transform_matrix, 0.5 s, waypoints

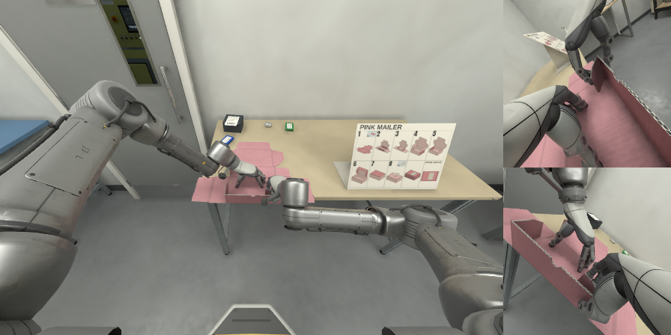R 548 -89 51, 8 1 -100, 98 15 8, 27, tips 16 34 132, 24 87 136, 6 67 135, -11 77 131. L 632 10 17, 1 -2 -100, -11 99 -2, 102, tips 9 8 134, 24 -110 136, 7 -112 135, -11 -113 132. Base. Head 0 45. Camera 136 -1 636, 71 0 -71, 0 -100 0
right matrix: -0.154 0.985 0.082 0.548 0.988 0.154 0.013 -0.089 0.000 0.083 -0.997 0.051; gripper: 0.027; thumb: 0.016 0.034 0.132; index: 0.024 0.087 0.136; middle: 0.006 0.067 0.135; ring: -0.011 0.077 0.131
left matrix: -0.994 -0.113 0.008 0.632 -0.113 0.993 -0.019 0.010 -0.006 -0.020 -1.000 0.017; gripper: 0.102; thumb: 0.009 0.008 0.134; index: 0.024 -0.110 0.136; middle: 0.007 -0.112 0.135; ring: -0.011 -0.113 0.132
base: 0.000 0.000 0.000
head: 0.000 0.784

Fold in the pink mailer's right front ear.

right matrix: -0.154 0.985 0.082 0.549 0.988 0.154 0.014 -0.096 0.001 0.084 -0.997 0.050; gripper: 0.000; thumb: 0.016 0.049 0.128; index: 0.024 0.074 0.134; middle: 0.006 0.055 0.131; ring: -0.011 0.073 0.131
left matrix: -0.993 -0.115 -0.001 0.631 -0.115 0.993 -0.002 0.012 0.001 -0.002 -1.000 0.011; gripper: 0.104; thumb: 0.009 0.009 0.134; index: 0.024 -0.111 0.135; middle: 0.007 -0.112 0.136
